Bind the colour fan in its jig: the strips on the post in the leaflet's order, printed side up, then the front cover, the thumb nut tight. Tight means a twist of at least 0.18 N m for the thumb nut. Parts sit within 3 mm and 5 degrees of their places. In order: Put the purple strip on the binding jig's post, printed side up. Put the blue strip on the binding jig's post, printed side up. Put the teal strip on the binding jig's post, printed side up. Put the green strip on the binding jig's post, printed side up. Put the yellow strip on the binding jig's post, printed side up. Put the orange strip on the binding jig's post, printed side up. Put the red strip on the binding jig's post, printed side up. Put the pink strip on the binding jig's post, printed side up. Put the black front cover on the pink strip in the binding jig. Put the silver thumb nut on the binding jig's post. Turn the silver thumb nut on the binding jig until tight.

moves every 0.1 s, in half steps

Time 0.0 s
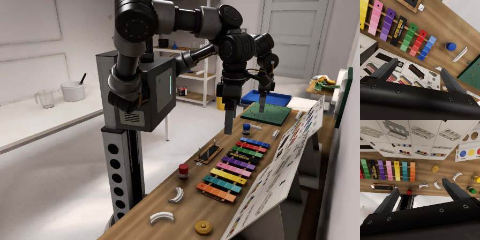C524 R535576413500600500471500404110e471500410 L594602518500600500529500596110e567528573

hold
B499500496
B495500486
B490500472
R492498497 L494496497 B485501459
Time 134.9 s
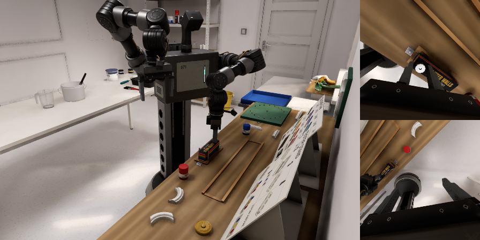C524 R476576478500600500411500454110e429500521 L541643515500600500495500400034e588552548

L500498500500384500500e500498500
L500500500502384500500e502504500
L500498500500384500500e500498500
L500500500500384500500e502502500
L500498500500386500500e500496500
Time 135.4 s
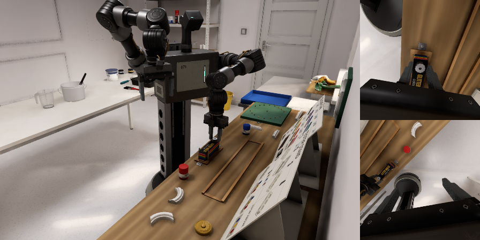C524 R476576478500600500411500454110e429500521 L541643514500600500585500447034e588552548

L500500502500398502500e502504500
L500498500500416500483e506508499
L502500500500450500500
L500498500500480500500
hold
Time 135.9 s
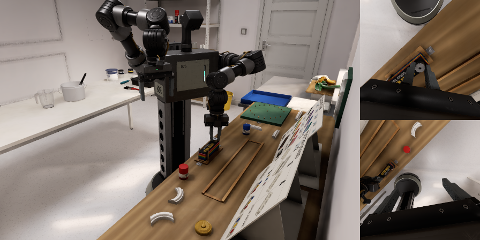C524 R476576478500600500411500454110e428500521 L541643514500600500600500505025e588553548

hold
hold
L500502500500538500490
L500502500500574500500
L500502500500598500500e491476505
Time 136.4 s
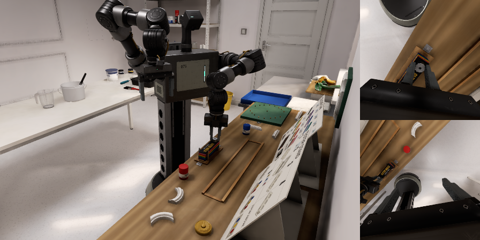C524 R476576478500600500411500454110e428500521 L541643514500600500596500471024e588552548

L500502500500610500500e489472504
L500502500500616500500e487472504
L500502500500618500500e485472504
L500502500500616500500e485472506
L502502500500616500500e483472505
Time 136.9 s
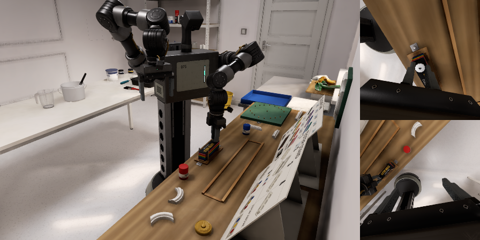C524 R476576478500600500411500454110e428500521 L541643514500600500523500403024e584545549

L502502502500616500500e483472505
L502502502498616500500e485478504
L500502500498618500500e491490503
L500502500500616500500e498502500
L500504500500616500500e498500500
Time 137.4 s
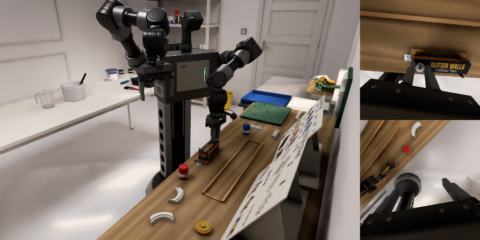C524 R476576478500600500411500454110e429500521 L541643515500600500426500433024e582540550

L502504500500616500500e500502500
L500504500498618500500e502504498
L500502500498618500500e502504498
L500504498500616500500e502504498
L500504498500614500500
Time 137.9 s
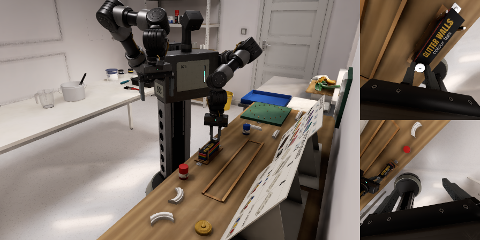C524 R476576478500600500411500454110e428500521 L541643515500600500405500532024e581540550

L500504498500616500500e502502500
L500504498500616500500e502504500
L500504498500616500500e502504500
L500502498500618500500e504506499
L500502498500618500500e502502498
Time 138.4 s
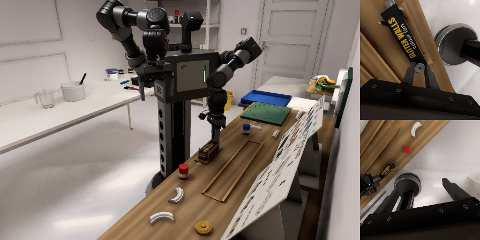C524 R476576478500600500411500454110e429500521 L541643514500600500482500598024e581540550

L500502498500616500500e502500498
L500504500500616500500e500500500
L500504500500614500500e500500500
L500502500500604500500e493494503
L500502502500584500514e491488505
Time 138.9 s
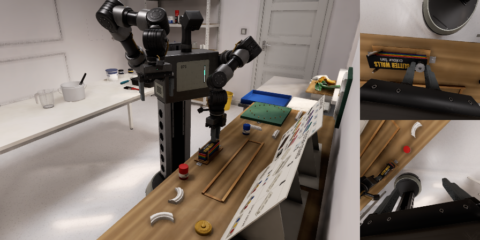C524 R476576478500600500411500454110e428500521 L541643514500600500573500569024e581539550

L500502502500550500510e491490503
hold
hold
L502500498500494500500
L500500498500466500500
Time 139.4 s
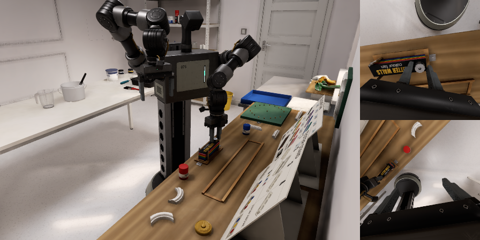C524 R476576478500600500411500454110e428500521 L542643514500600500580500561034e580538551

L500500498500432500500
L500500500500406500500
L500500500500392500500
L500500500500388500500
L500500500500386500500
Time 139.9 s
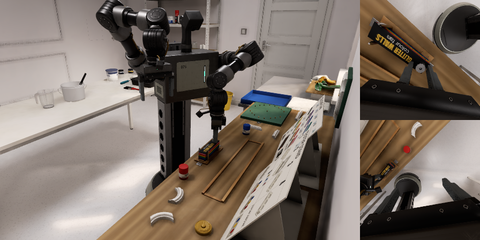C524 R476576478500600500411500454110e428500521 L541643514500600500502500600034e584544549

L500502500500388500500
L500502500498388500500
L500500502500388500500
L500500502500388500500
L502500500500388500500e505516497
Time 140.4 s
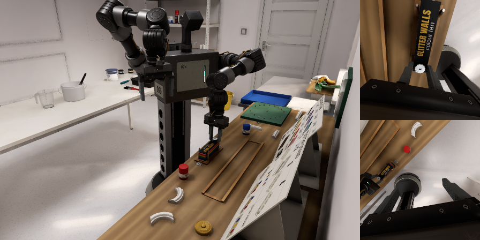C524 R476576478500600500411500454110e428500521 L541643514500600500421500562034e588552548

L502500500500386500500e500502500
L500500500500386500500e498500500
L498500502500388500500e498500500
L498498500500386500500e498500500
L500498502500386500500e498498500
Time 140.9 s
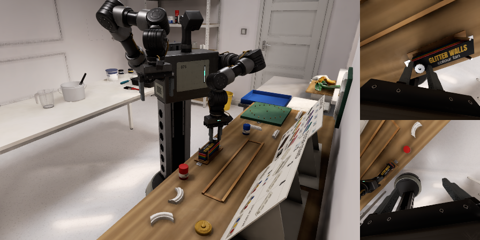C524 R476576478500600500411500454110e428500521 L541643514500600500411500454034e588552548

L500498502500386500500e500500500
L500498500500386500500e498498500
L500500500500388500500e498496502
L500500500500388500500e498496500
L500500500500402500500e502506498
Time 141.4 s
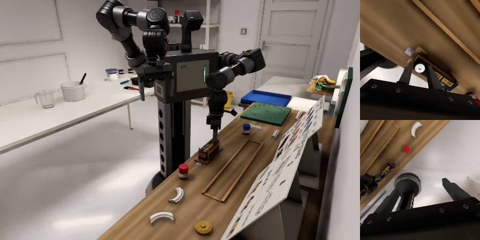C524 R476576478500600500411500454110e429500521 L541643514500600500492500400034e588552548

L500500500500418500483e498496500
L500502500500452500500e498492502
L500500500500482500500e498492502
hold
hold
hold
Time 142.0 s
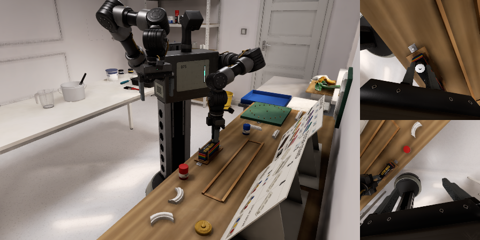C524 R476576478500600500411500454110e428500521 L541643514500600500522500402024e587551548

L500498500500532500490
L500498500500566500500
L500500500500588500500
L500500502500598500500
L500498502500604500500e485470506
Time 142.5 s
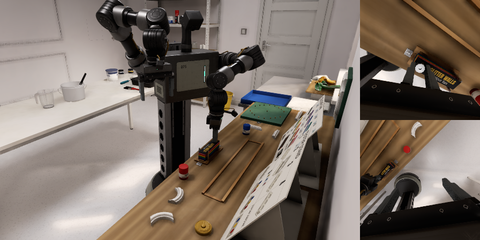C524 R476576478500600500411500454110e428500521 L541643514500600500465500406024e586548549

L500498502500604500500e485468506
L500498502500604500500e485472506
L500500502500604500500e483474505
L500500500500604500500
L500500500500604500500e491490503
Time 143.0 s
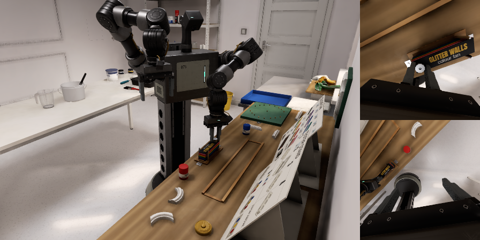C524 R476576478500600500411500454110e429500521 L541643515500600500403500475024e582540550

L500500500500604500500e498498500
L500500500500604500500e500504498
L500500500500604500500e502506498
L500500500500602500500e500502500
L500500500500592500500e496496501
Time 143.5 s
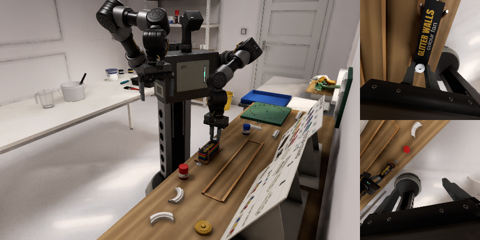C524 R476576478500600500411500454110e429500521 L541643514500600500423500564024e581540550

L500500500500578500500e500502500
L500502500500558500500e502504498
L502502500500542500500
L500502500500528500500
L500502500500518500500
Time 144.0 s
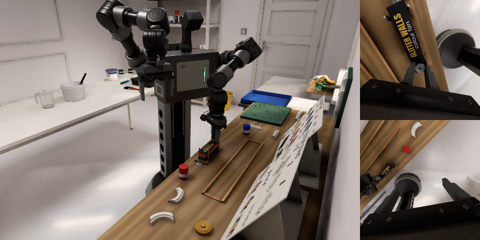C524 R476576478500600500411500454110e429500521 L542643514500600500462500593024e581540550

L500502500500512500500
L500502500500512500500
L500502500500512500500
L500500500500514500500e506506499
L500500500500514500500e509510497
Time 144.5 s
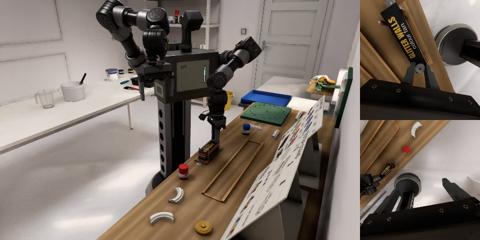C524 R476576478500600500411500454110e428500521 L542643514500600500472500596024e581540550

L500500500500494500500e496496501
hold
hold
hold
hold
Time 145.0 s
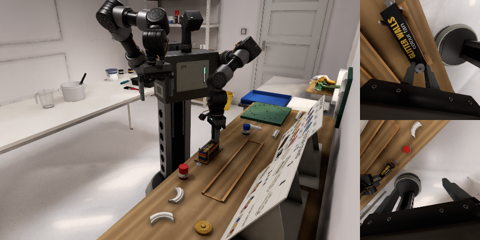C524 R476576478500600500411500454110e429500521 L541643514500600500471500596024e581540550

L502500500500512500500e504506499
L502500500500526500500e509510497
L500500500500528500500e504506499
L500498500500524500500
L500498500500516500500
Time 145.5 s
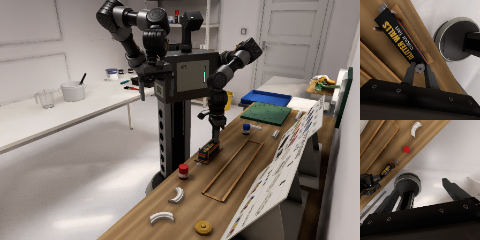C524 R476576478500600500411500454110e429500521 L542643514500600500486500599024e582541550

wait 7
L500498500500502500520
hold
hold
hold
hold
hold
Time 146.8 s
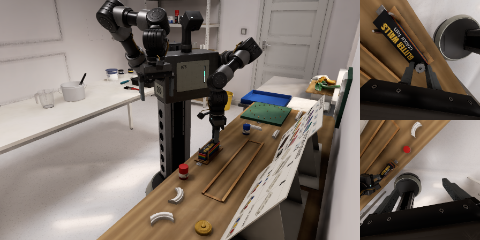C524 R476576478500600500411500454110e429500521 L542643514500600500489500599037e581540550

hold
hold
L500486500
L498464500
L498438498
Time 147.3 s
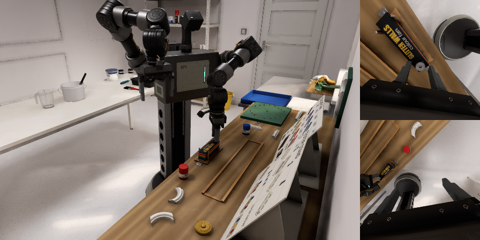C524 R476576478500600500411500454110e429500521 L541640514500600500490500599044e581538551

L498418500
L500406500
L502404500
L502422500
L502450502
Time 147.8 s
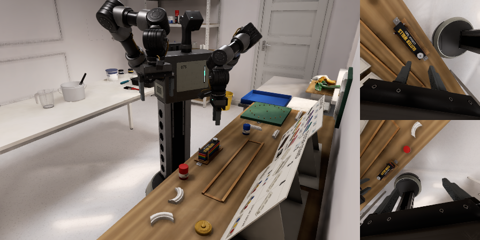C524 R476576478500600500411500454110e429500521 L541617514500600500490500599044e581524558

L500478502
hold
hold
hold
hold
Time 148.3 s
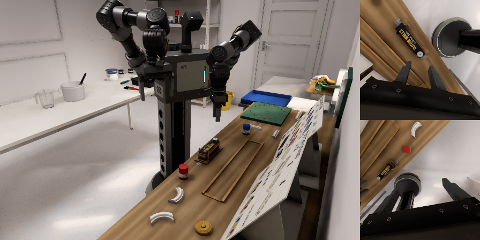C524 R476576478500600500411500454110e429500521 L541614514500600500490500599044e581522559

hold
hold
hold
hold
hold
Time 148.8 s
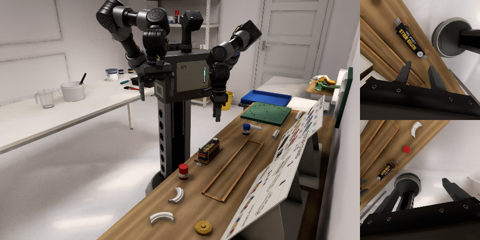C524 R476576478500600500411500454110e429500521 L541615514500600500490500599044e581522559

done
